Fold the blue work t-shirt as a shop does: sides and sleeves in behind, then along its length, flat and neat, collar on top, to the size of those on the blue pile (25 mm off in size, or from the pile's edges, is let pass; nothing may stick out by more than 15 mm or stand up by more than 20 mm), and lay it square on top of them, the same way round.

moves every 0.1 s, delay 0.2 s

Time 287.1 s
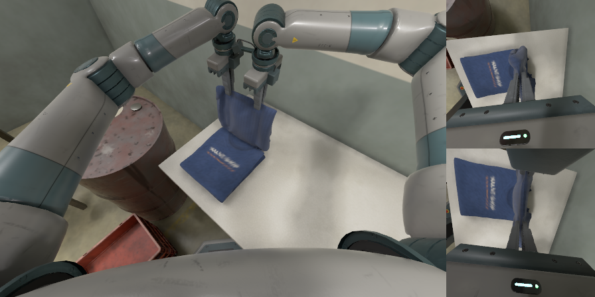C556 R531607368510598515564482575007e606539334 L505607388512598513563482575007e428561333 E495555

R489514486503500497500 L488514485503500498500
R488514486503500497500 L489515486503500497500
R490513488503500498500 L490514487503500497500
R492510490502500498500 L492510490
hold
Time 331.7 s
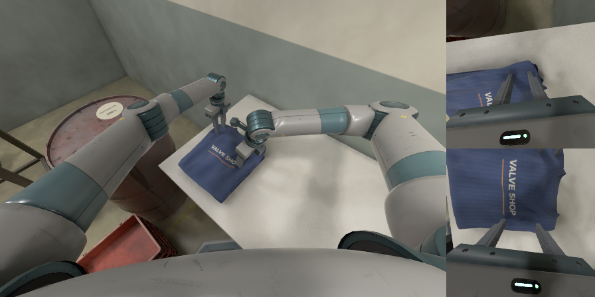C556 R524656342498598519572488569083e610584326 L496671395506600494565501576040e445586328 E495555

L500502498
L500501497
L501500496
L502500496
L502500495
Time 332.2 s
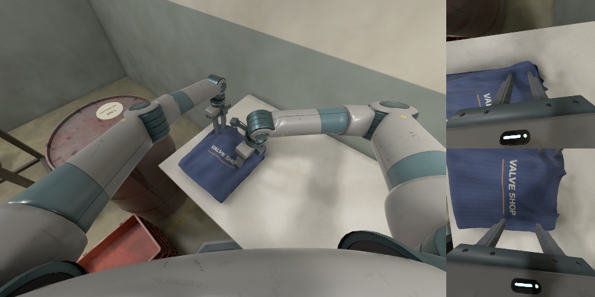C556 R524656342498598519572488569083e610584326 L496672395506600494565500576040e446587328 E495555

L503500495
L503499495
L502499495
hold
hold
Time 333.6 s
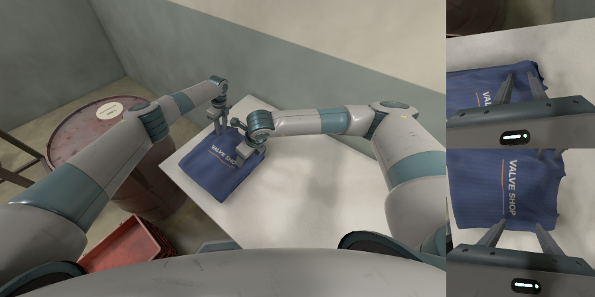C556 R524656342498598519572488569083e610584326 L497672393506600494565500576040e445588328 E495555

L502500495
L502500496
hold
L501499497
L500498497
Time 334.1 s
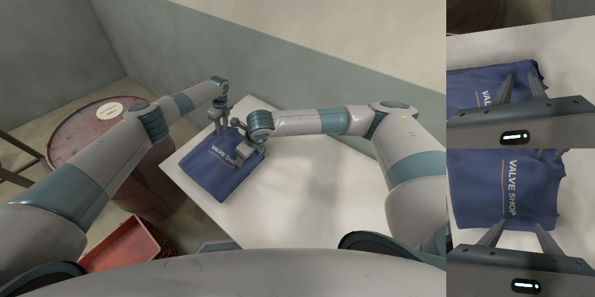C556 R524656342498598519572488569083e610584326 L498672392506600495565500576040e445588328 E495555

L500496497
L499492498
L499488498e499492503
Re498496502 L499482498
L498477498500500500505
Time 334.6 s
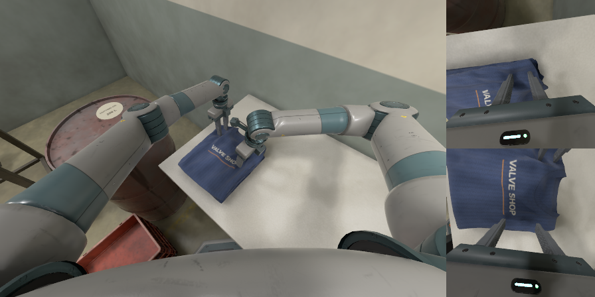C556 R524656342498598519572488569083e610584326 L499671392506600494565500576040e445588328 E495555

L495472497501500499500
L491471494501500498514
L484471488502499496500
L478474482502499495514
L471480476503499493500
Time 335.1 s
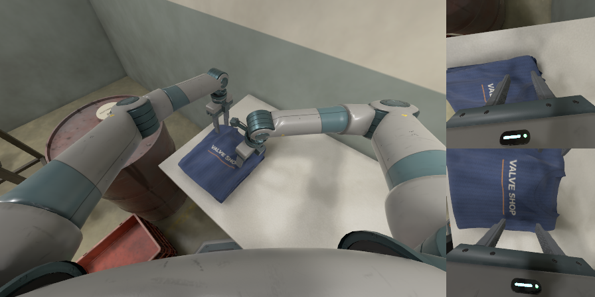C556 R524656342498598519572488569083e609583327 L497662391507600495565499576058e439584329 E495555

L467486471504500492509
L468492470504499492500
L471495471503499493500
L478498477
L484499483500500497500
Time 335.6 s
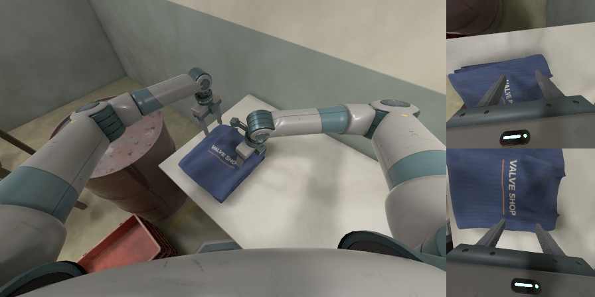C556 R524656342498598519572488569083e610583327 L487656382516599501563489577081e414585326 E495555

hold
L496500494499500499503
hold
hold
hold
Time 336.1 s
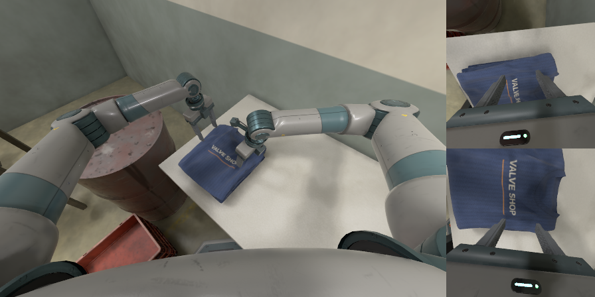C556 R524656342498598519572488569083e610583327 L482656377519598502562486577084e403588321 E495555

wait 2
R497499496 L496498496500501501500
R495499493499499500500 L492498491500501502500e495496500
R491499487497499500500 L486498485499501503500e490495498
R488499482495498500500 L481499479499500505500
R485500478494498500500 L477500473498500506500
R484503475493497500500 L474501470498500507500
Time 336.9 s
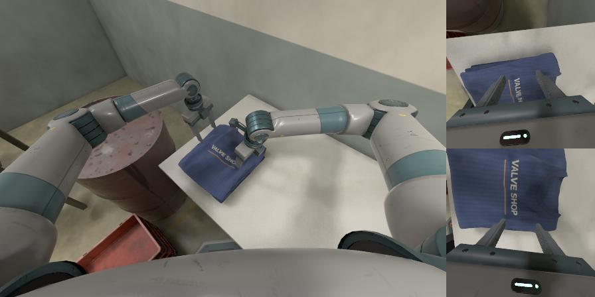C556 R523656340498598518571489569083e609584327 L480655375518598501563488577084e401587321 E495555

R485509476493497501500 L472504469497501507500
R487515478493497501500 L472508469497501507500
R490520482493497501500 L474515472497501507500
R493523486494498501500 L478521476498500506500
R496524491 L484525483
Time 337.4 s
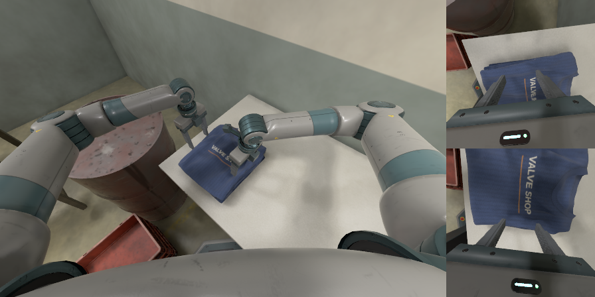C556 R518658332497600509569495572083e604587329 L470657365509600499564495577084e394586318 E495555

R498523495497499500500 L490527489499500502500
R499519497 L495525493
R500516498 L498521496
R500513499 L499516498
R500511499 L499513499500500500497
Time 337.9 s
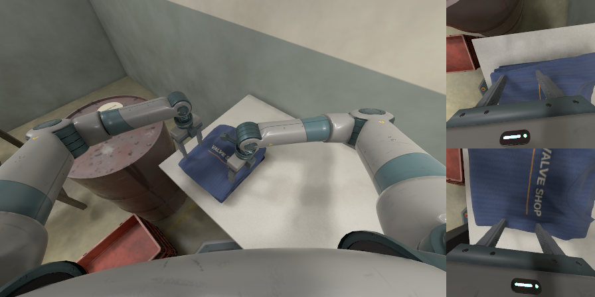C556 R516667329496600503567500574083e602592327 L464666358504600497564500576084e390590314 E495555

R500509499 L499510499
R501507498 L499507500
R501505498 L499504500
R502504497 L498503501
L497502501
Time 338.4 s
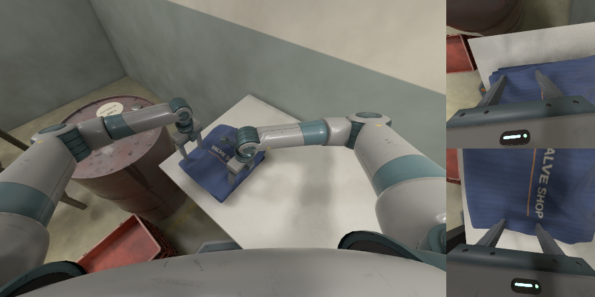C556 R516672329496600503567500574083e602594326 L464672358504600496565500576081e391593313 E495555

R503502497 L497501501500500501503
L497501501
R503502497
L498501501
hold
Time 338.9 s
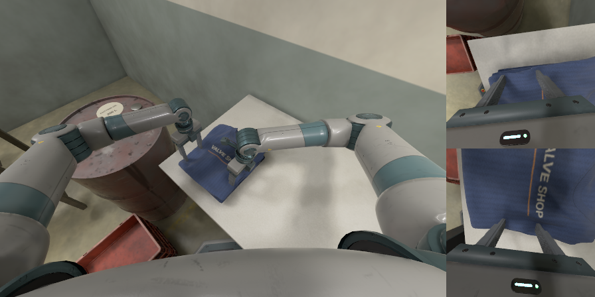C556 R516672328496600503567500574083e603595326 L463672359504600496565500576084e391593313 E495555

hold
hold
R502499498 L499498500
R502497498 L499496499
R502493498 L499492499
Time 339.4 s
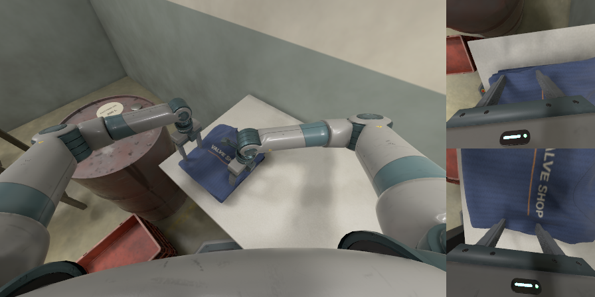C556 R516673328496600503567500574083e603595326 L463673359504600496565500576084e391593313 E495555

R501489498 L500488499500500500497
R500483498 L500482499
R500478499 L501478500
R501474500501500500500 L503474501
R503472503502501501500 L506472504501500499500
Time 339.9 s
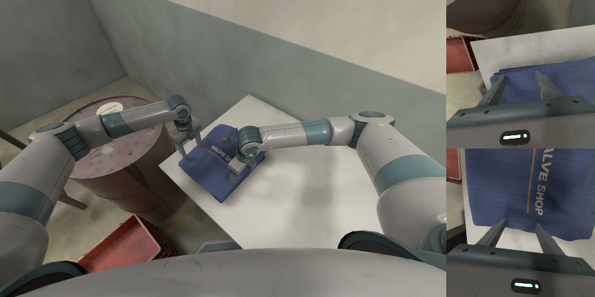C556 R517669328496600503567500574083e604593326 L462669359504600496565500576081e390592313 E495555

R507472507504501502500 L512472511501500497500
R512475511505502502500 L518474518502500496503
R517480515507502503500 L525480524502500495500
R520485519508503503500 L530484530502499494500e524493515
R521490521509503504500 L533490533502499493500e528495515
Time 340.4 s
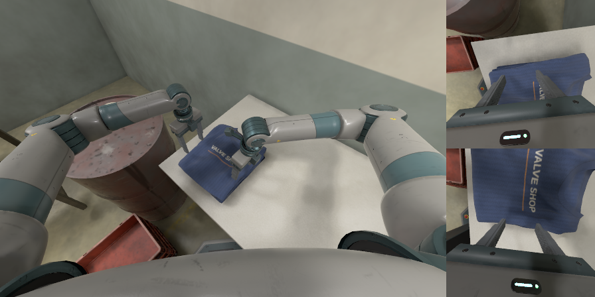C556 R519659330495600507568498573083e607588327 L466659363507600498565498576084e391588316 E495555

R522494522509503504500 L533494534502499493500
R520496520508503504500 L530497530502499493500
R517498516507502503500 L526498527503500494500
R513499512506502502500 L520498520503500495500
R509499508 L514499514
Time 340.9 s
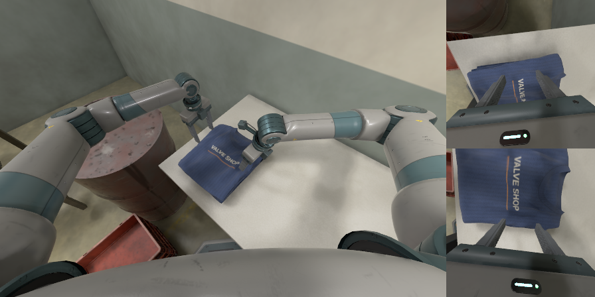C556 R527656338490598519571494570083e617584322 L478656376515599500563491577084e401586321 E495555

R505499505503501501500 L508499508
hold
R500499500
hold
hold
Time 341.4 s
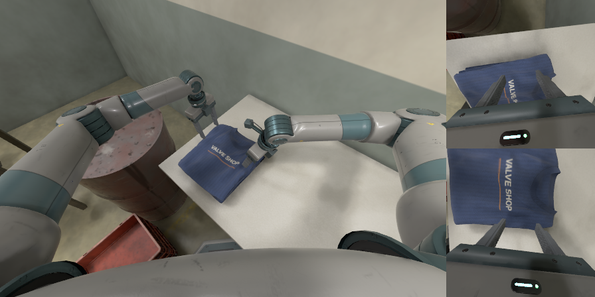C556 R530656342488597523572492569083e622583318 L483656381519598501563487576084e406586323 E495555

R503499498499500499497 L498499503500499500496
R507499497497499498492 L498498508500500502487
R513499495495498497500 L497498516500500504500
R518501493493497496492 L498498523500500506489
R522508491491496495500 L497501530499500508500
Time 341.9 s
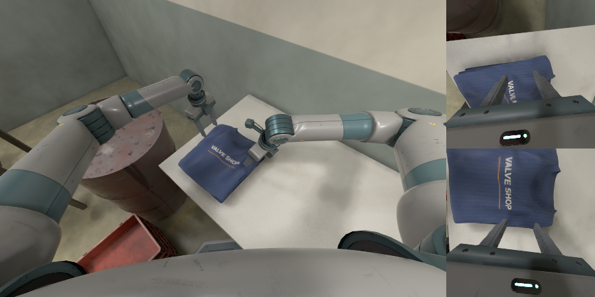C556 R532656341489597522572493569075e623583318 L483656382518598502563487577071e407586324 E495555

R522515491490495494493 L497504534499500509489
R518523492489495494500 L496511534500501510500
R513527494489495494496 L497517532500501510495
R508529495490496494500 L497525526500501509500
R504529496492497495500 L498530519500500507500
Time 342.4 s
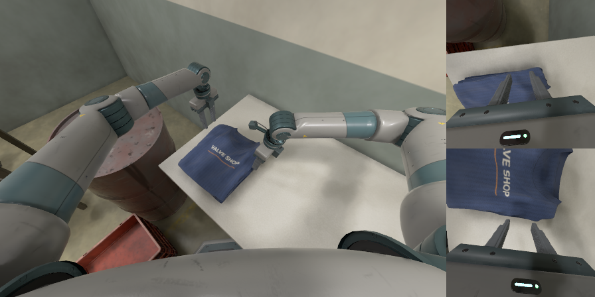C556 R539661339495599509567497574056e625581317 L482658395507600500564495576044e421582328 E495555

R501527498495498497500 L498532511
R500525499 L499532506
R499522500 L499528501
R498519500 L501523499
R498514500 L501518498
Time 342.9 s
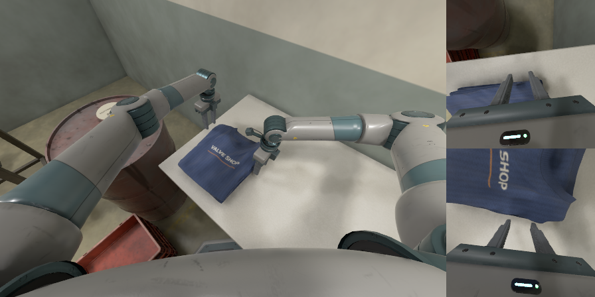C556 R541672338500600500565500576056e621585318 L482670401500600499565501576044e439584329 E495555

R498509500 L501513497
R497506501 L501508497
R496504502 L502504495
R495502503 L504502494
R495500503 L504500493
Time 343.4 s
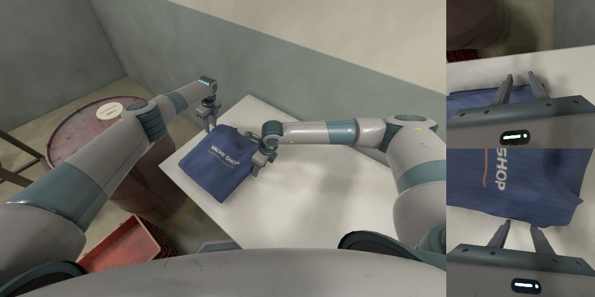C556 R540677338500600500565500576056e620588317 L482676401500600499565501576044e444587328 E495555

R494499503 L504499493
R494499503 L504499493
R494499503 L504499494
R495499502 L504499494
R496499502 L503499495
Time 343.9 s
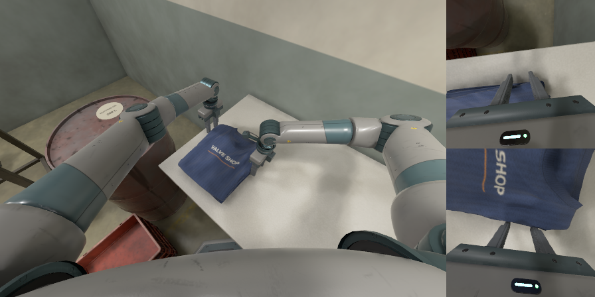C556 R539678340500600500565500576056e618589319 L484677400500600500565500576044e443588328 E495555

R496499502 L503498495
L502498495
R497499501
R497499501500500500500
hold
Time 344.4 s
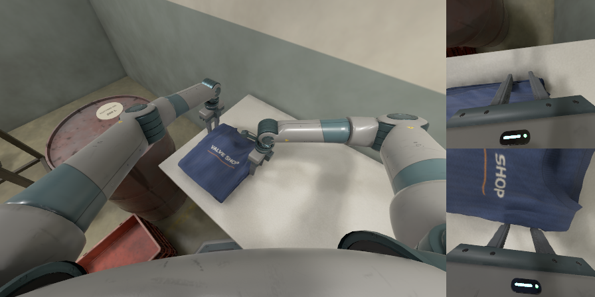C556 R537678341500600500565500576056e617589320 L486677399499600500564500577044e442589328 E495555

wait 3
L500499497
hold
hold
R500499498 L498499499
R501498497 L497499500
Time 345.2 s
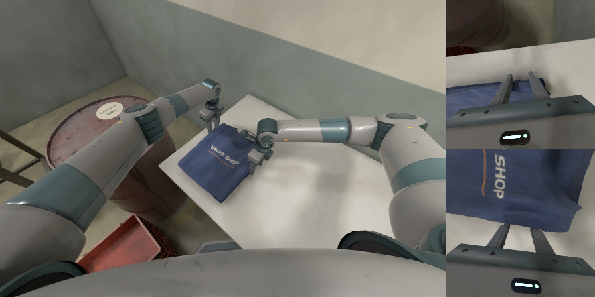C556 R537678341500600500565500576056e616589320 L486677398499600500564500577044e442589328 E495555

R504498494 L494498503
R507497492 L491497504
R509495491 L489494506
R509491491500500500504 L489491506501500500505
R507483492501500500500 L490484505501500499500
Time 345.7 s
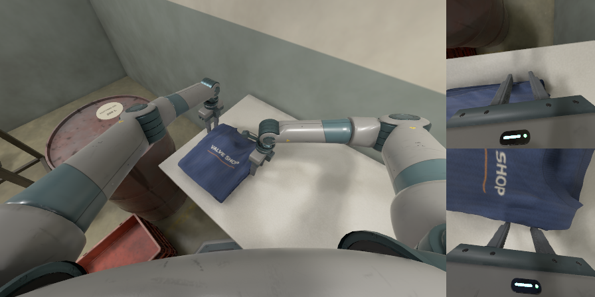C556 R539677340500600500565500576056e618589319 L484677400500600499565501576044e443588328 E495555

R505475493503501501508 L491476503500500498511
R502467495505502502500 L493468499500500496500e477485505
R499462497506503503510 L495462495500500495512
R494460499507504503500 L495460489500500494500
R490460500508504504510 L497461483499500493514
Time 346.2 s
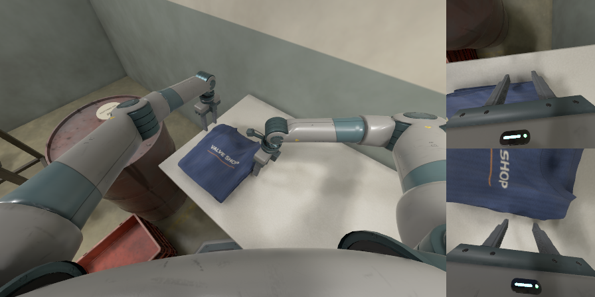C556 R541669337498600503566499575077e622585317 L481669402502600500565499576072e439585329 E495555

R485464503509504504500 L498465477499500492500
R482471504509504504506 L499471473499500492507
R481479505509504504500 L499479471499500492500
R482486504507503503500 L500486473499499493503
R486492503505502503500 L499493478
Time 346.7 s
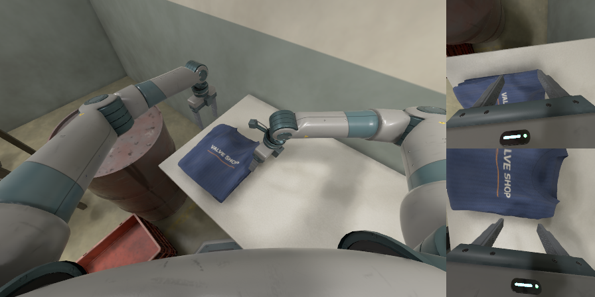C556 R537656339493599515570494571094e625581317 L481655395511599500564493576093e421581329 E495555

R489496502503502502500 L499496483499500497500
R493498501502501501500
R496499499501501500503
R498499499501500500500 L500499497
hold
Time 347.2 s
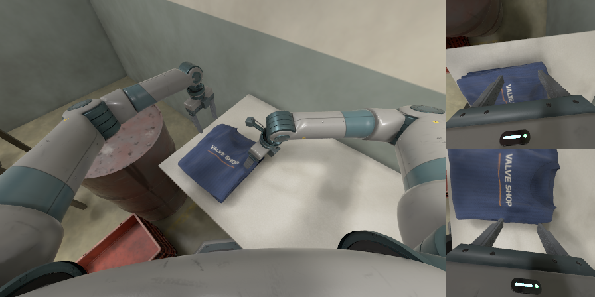C556 R532653340491597521572492569094e623581319 L481653388516599499563490577096e411583326 E495555

hold
hold
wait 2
R500497498501500501503 L503499501500500500494
R501494496501500501508 L507499503500500501483
R501491494502500502500 L513500507499500503500
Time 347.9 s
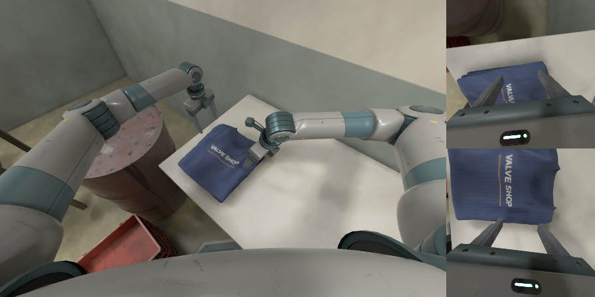C556 R532653340491597521572492569097e622582319 L481653388517599499563490577094e411583326 E495555

R502490493502500503506 L518501509499500504486
R502489492503500503500 L522504511499500505500
R502489490503500503507 L523508512499500506487
R502489488503500504500 L521514511499501506500
R502490487503500504506 L518520509499501506494
